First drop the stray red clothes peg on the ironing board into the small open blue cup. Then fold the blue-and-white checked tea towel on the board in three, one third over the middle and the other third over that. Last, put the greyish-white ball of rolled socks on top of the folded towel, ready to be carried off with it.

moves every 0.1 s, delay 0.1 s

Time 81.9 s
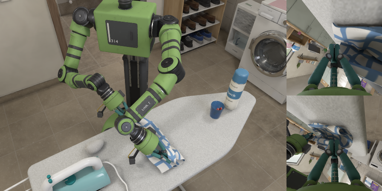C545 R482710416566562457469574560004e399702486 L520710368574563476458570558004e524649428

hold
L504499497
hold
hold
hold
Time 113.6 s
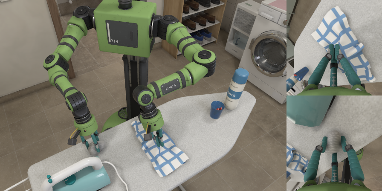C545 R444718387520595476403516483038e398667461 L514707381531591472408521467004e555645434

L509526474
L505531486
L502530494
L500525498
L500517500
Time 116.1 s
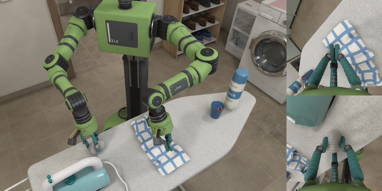C545 R444718387520595476403516483037e398667461 L521702376531591471408521467004e558643435

L471500533
L463499543
R500501500 L458499549
L456500552
L457504550
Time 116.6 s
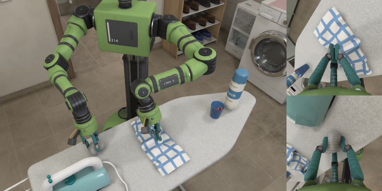C545 R444718387520595476403516483037e398667461 L509702389531590470408521468004e556642434

L461510546
L471520535
L483530524e485511495
L493536513e493515498
L499537506e495515499
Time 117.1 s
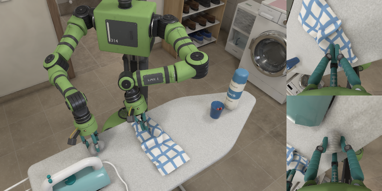C545 R444718387520595475403516483037e398667462 L497708404531590471408521467004e548645432

L500532502
L500526500
L500517501
hold
L497504504
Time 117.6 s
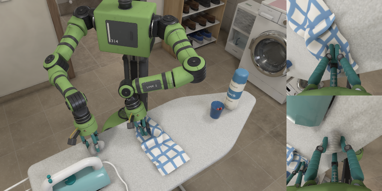C545 R444718387520595476403516483037e398667461 L497718405531591471408521467004e547650431

L493502508
L490501512
L488501515
L487501515
L488501515
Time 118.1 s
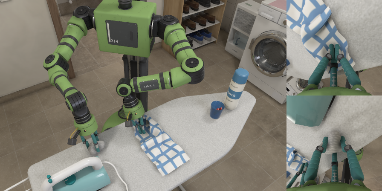C545 R444717387520595476403516483037e398667461 L494719409531591471408521467004e545651431

L488501515
L488501514
L491500511
hold
hold
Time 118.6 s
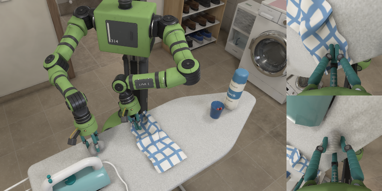C545 R444717387520595476403516483037e398667461 L490719414531591471408521467004e541652430

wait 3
L499498500
L499496500
L497496503
L495497506
L493499509
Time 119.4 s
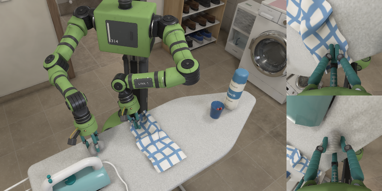C545 R444717387520595476403516483037e398667461 L490718414531591471408521467004e540652430

L493500511
L493500512
L493501511
L494500508
hold
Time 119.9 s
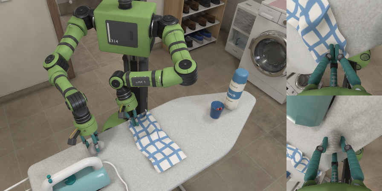C545 R444717387520595476403516483037e398667461 L487718418531591471408521467004e538652430

hold
hold
L500501500
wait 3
L500500500
R500494499 L500493500
R501481499499500499500 L498482499e499480498
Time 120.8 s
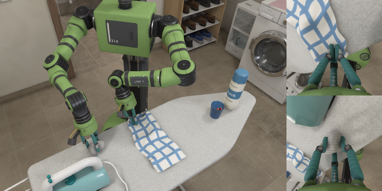C545 R444717387520595476403516483037e398667461 L486718419531591471408521467004e537653429

R507465500498500498500 L498467497e497468498
R517450501496500497500e497487499 L497453497e497454499
R534449504495500496500e506482494 L507448498e510452503
R552460507495500496500 L525452501502500502500e531459509
R567474509495500496500 L546460503503500503500
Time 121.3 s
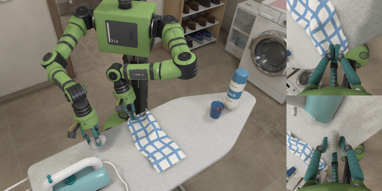C545 R448706387522594473403518482037e397664461 L485706419531591471408521468004e537641429

R576486509496500496500 L561467505504500504500
R580491509495500496500 L569472506504500504500
R580494510495500496500 L571474507505500504500
R578495511495500496500 L571475508505500504500
R578496511495500496500 L570475508505500504500
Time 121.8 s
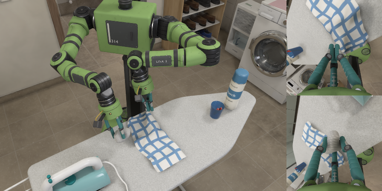C545 R475698390526591467404521481037e410661457 L506693420526593475407518469004e561633438

R574501510495500496500 L567477508504500504500
R567509509495500496500 L561480507504499504500
R553519507 L547484505
R536529505 L529490503
R521534503 L513495501501500500500
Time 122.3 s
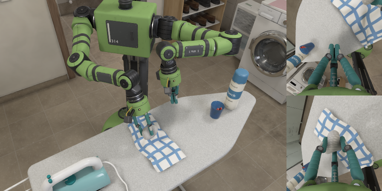C545 R502700394530587462405524480037e428661456 L531684423520596480406514469004e584636457

R510537501
R504532501500500500510
R502521500500500500509
hold
hold
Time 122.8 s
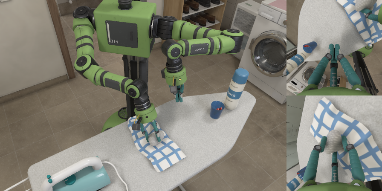C545 R507712394531587461405525480047e433667458 L534683423520596481406514469004e587636460

R499501500500500500534
hold
hold
hold
hold
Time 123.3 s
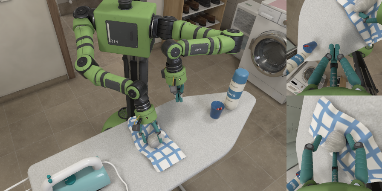C545 R507713394531587461405525480080e433667458 L534683423520596481406514469004e587636460

hold
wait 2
R498491504
R495480507
R491464512
R488452515
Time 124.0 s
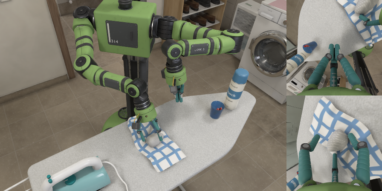C545 R507710395531587461405525480082e432667458 L534683423520596481406514469004e587636460

R486443516
R486439516
R488436515
R489437514
R491443512
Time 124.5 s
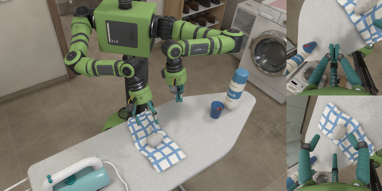C545 R502688401531586461405525480082e425659455 L534683423520596481406514469004e587636460

R492453510e496480498
R495469506e499487499
hold
hold
hold
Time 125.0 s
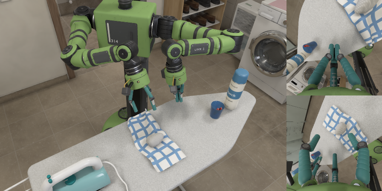C545 R500674404531587461405525480081e423651454 L534683423520596481406514469004e587636460

hold
L500500500500500500540
L500500500500500500540
L500500500500500500540
L500500500500500500538
hold
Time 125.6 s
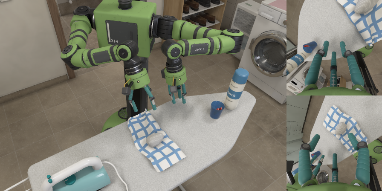C545 R500674404531587461405525480081e423651454 L534683423520596481406514469045e587636460

hold
hold
hold
hold
hold
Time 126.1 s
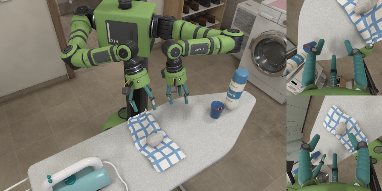C545 R500674404531587461405525480081e423651454 L534683423520596481406514469061e587636460

hold
hold
hold
hold
hold
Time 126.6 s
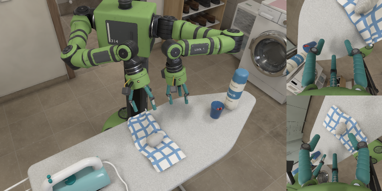C545 R500674404531587461405525480081e423651454 L534683423520596481406514469061e587636460

done
